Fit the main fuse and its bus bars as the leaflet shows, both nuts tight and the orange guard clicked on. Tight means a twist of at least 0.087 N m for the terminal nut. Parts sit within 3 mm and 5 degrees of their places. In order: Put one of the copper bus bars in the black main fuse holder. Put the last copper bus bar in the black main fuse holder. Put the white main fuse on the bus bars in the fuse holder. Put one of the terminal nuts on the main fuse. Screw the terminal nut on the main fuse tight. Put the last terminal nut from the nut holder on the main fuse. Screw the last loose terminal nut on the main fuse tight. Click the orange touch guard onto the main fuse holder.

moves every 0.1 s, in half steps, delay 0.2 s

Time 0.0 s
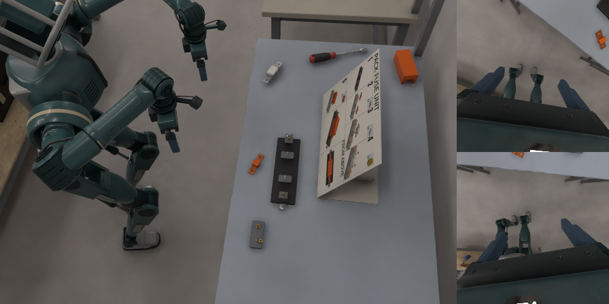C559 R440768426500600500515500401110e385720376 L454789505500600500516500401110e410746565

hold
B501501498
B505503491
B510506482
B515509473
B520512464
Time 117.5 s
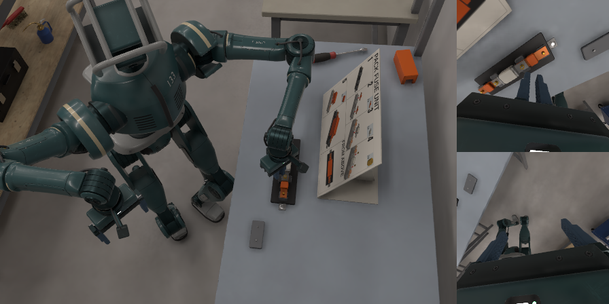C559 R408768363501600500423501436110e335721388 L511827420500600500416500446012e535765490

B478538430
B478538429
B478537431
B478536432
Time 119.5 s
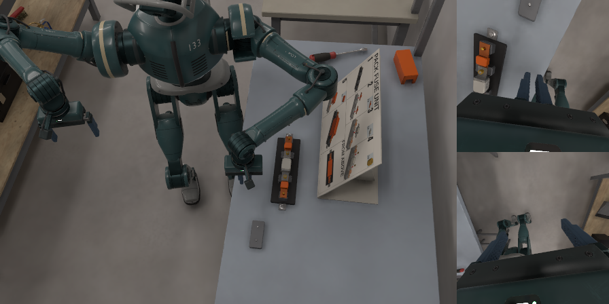C559 R369768427500600500400500491110e323721485 L487827416500600500400500502012e546765462

B485504544
B482505555
B481505559
B481505558
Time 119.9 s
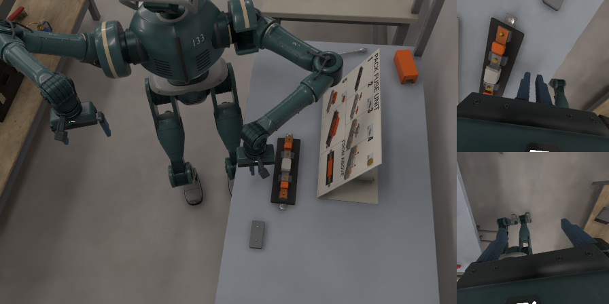C559 R383768426500600500402500479110e329721478 L501827428500600500400500490012e553765481

B484504548
B489503533
B496501514
hold
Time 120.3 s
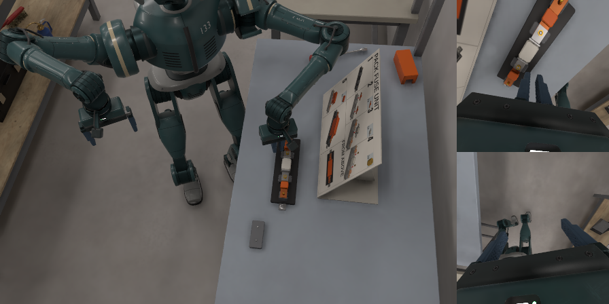C559 R399768426500600500406500465110e339721470 L515827447500600500403500476012e560765507

hold
hold
hold
hold
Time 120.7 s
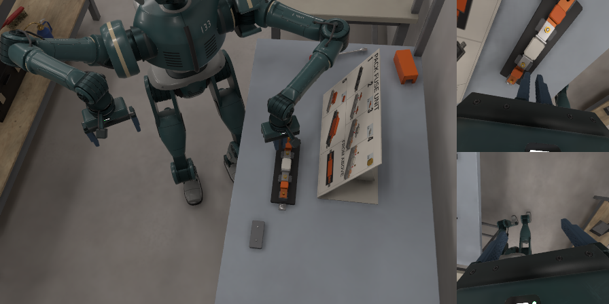C559 R399768426500600500406500465110e339721470 L515827446500600500403500476012e560765507

hold
L513502524500488500540
L527502552500474500540
L538500583500458500540
L547498606500448500540
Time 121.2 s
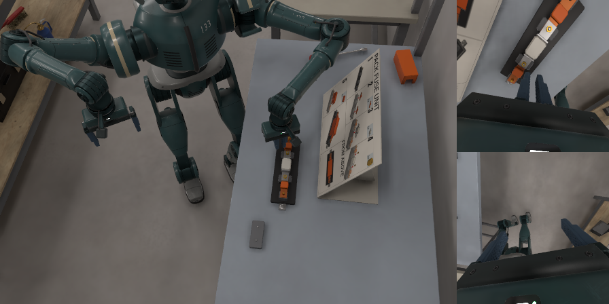C559 R399768426501600500406501465110e339721470 L517827450500600500405500469019e563765512

L551496613500442500540
L551494613502440500534
L556496610502442500500
L561498613502440500500
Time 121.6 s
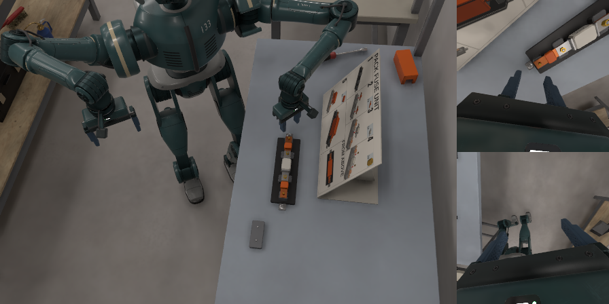C559 R400768426501600500406501465110e339721470 L528826473500600499424500434055e571766538

L562500611500440500500
L564502610500440500500
L568502609502440500500
L573500608502440500500e435520635
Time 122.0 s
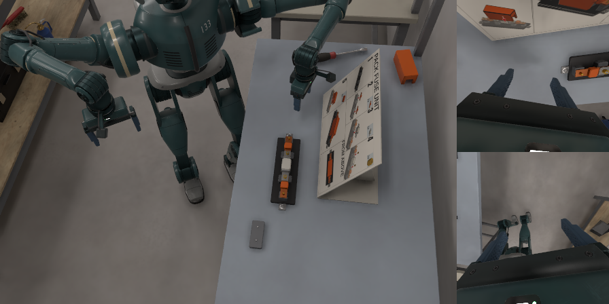C559 R400768426501600500406501465110e339721470 L541826498500600499461499408076e568769572

L578498603502442500500
L584498596502442500500
L591498594502440499500
L593500586500440498500e446510555
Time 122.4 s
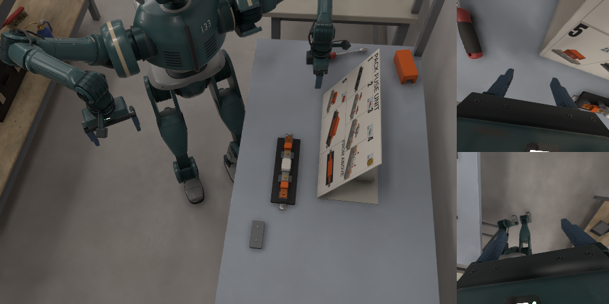C559 R400768426501600500406501465110e339721470 L558826521499600500507500400076e553772599

L604502574500436500500e468510529
L612502556502434500500e497504503
L622502533502432499500e524496479
L625500509500436498500e546492455
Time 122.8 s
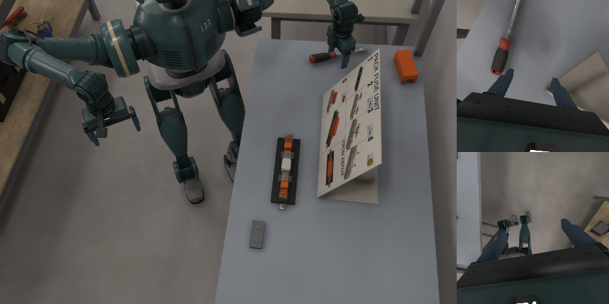C559 R399768426501600500406500465110e339721470 L579826539499600499552500415076e546774606

L629500492500438498500e559496436
L634498481500438498500
L630496474500440498500
L622496474500442498500
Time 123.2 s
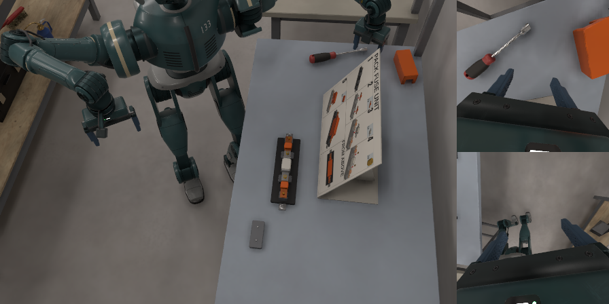C559 R400768426500600500406500465110e339720470 L607826542499600500587501450076e557772594

L605500476500450498500
L587508482503458497500
L557518487501466496500
L531526491500476498500
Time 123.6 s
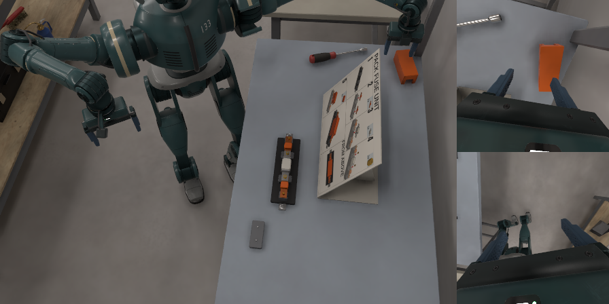C559 R400768426500600500406500465110e339720470 L631826537498600500599502490076e568768573

L512518495500488498500
L503506497
hold
hold
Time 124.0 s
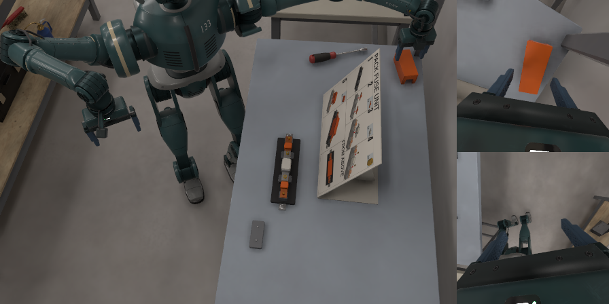C559 R400768426500600500406500465110e339720470 L637830536499600500600501506076e569769568

hold
hold
L500500498
L499500496
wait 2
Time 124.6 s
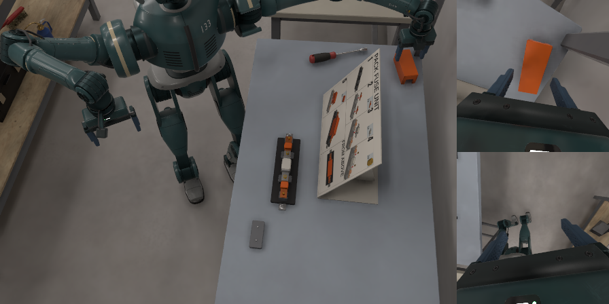C559 R400768426500600500406500465110e339720469 L637830536500600500600500505076e569769567

hold
L500518502
L499538504
L501548504
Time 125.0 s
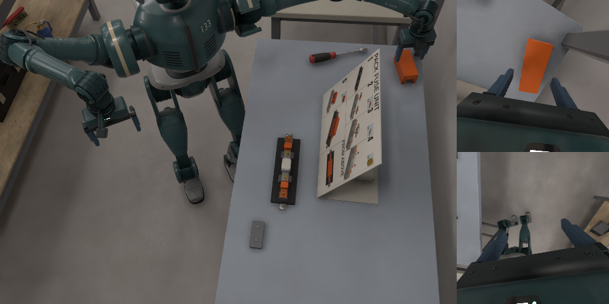C559 R399768426500600500406500465110e339720469 L637832536500600500600500505076e569769567

L501548502
L502538500
L502526500
L500512500
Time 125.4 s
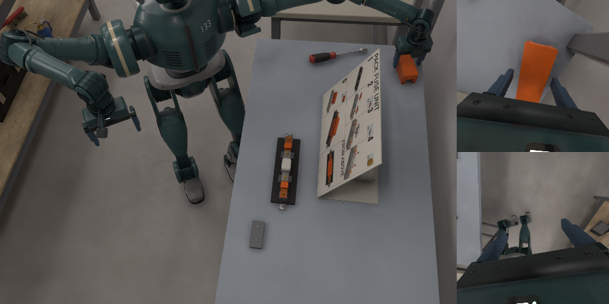C559 R400768426500600500406500465110e339720470 L637842537500600500600500505076e570770565

hold
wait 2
L500500500500500500460
L500500500500500500460
L502500500500500500460
